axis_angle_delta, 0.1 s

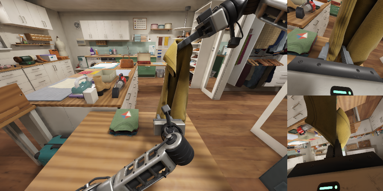R 531 -106 1301, 17 80 -57, -98 21 0, 3. L 493 -71 999, 95 3 -31, 4 -100 0, 37. Base. Head 3 28. Camera 131 5 1305, 88 5 -47, 5 -100 0

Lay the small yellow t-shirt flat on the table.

right position: 0.0 0.0 0.0; gripper: 0.4
left position: -0.1 -0.1 -0.7; rotation: 0.07 0.84 -0.54 0.2
base: 0.0 0.0 0.0
